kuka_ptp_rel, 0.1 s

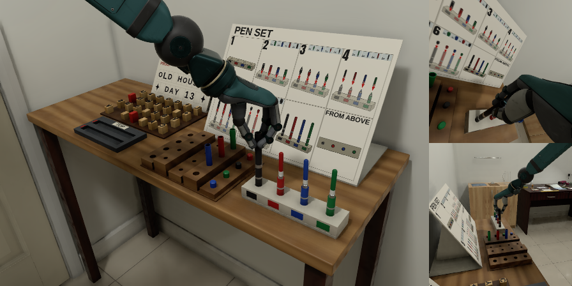R joints 19 34 100 6 -2, 658 -196 927, 5 -4 -100, 95 -30 6, 1, tips 14 38 124, 24 56 126, 5 51 123. Torso joints 605. Camera 323 -692 1257, 39 78 -48, 88 -48 -7

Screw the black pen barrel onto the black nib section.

PTP_REL {A1 -0.49, A2 0.67, A3 -1.54, A4 1.82, A5 -3.21}
GRIP(0.0)
